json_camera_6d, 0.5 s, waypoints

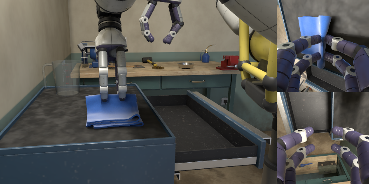R 92 -244 1133, -11 97 23, -99 -7 -15, 51, tips 29 -39 235, 29 38 235, -29 38 235, -29 -38 235. L -86 13 852, 7 97 -24, -13 25 96, 4, tips 29 15 232, 29 -15 232, -29 -16 232, -29 14 231. Camera 1242, 0 -97 -24
{"right": {"position": [0.092, -0.244, 1.133], "rotation": [0.133, 0.246, -0.960, -0.985, -0.071, -0.155], "gripper": 0.051, "thumb": [0.029, -0.039, 0.235], "index": [0.029, 0.038, 0.235], "middle": [-0.029, 0.038, 0.235], "ring": [-0.029, -0.038, 0.235]}, "left": {"position": [-0.086, 0.013, 0.852], "rotation": [-0.990, 0.034, -0.139, -0.126, 0.250, 0.960], "gripper": 0.004, "thumb": [0.029, 0.015, 0.232], "index": [0.029, -0.015, 0.232], "middle": [-0.029, -0.016, 0.232], "ring": [-0.029, 0.014, 0.231]}}

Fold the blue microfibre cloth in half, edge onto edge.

{"right": {"position": [0.092, -0.244, 1.133], "rotation": [0.133, 0.243, -0.961, -0.985, -0.072, -0.155], "gripper": 0.051, "thumb": [0.029, -0.039, 0.235], "index": [0.029, 0.038, 0.235], "middle": [-0.029, 0.038, 0.235], "ring": [-0.029, -0.038, 0.235]}, "left": {"position": [-0.090, 0.027, 0.883], "rotation": [-0.990, 0.026, -0.141, -0.130, 0.250, 0.960], "gripper": 0.000, "thumb": [0.030, -0.007, 0.221], "index": [0.029, 0.020, 0.214], "middle": [-0.029, 0.020, 0.213], "ring": [-0.029, -0.020, 0.213]}}
